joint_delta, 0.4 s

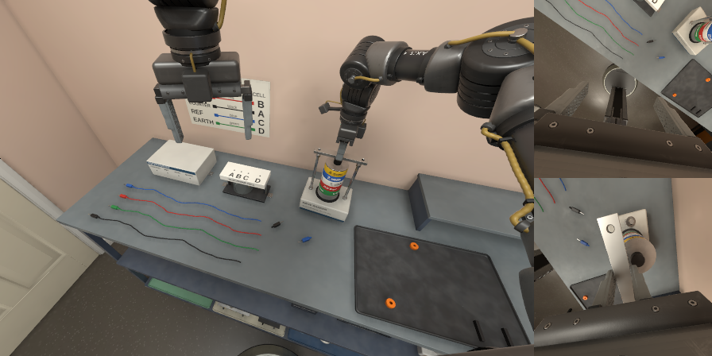R joints 109 21 -124 66 -72 27 70, 644 -289 304, 0 0 -100, 89 -45 0, 26. L joints 157 -1 -138 102 -27 57 -164, 454 61 529, 0 0 -100, 0 -100 0, 110. Torso joints 923. Base. Camera 131 -5 740, 69 -6 -72, -9 -100 0

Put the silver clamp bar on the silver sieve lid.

R500492499487497505499491 L500502499502500499499500 B500500500
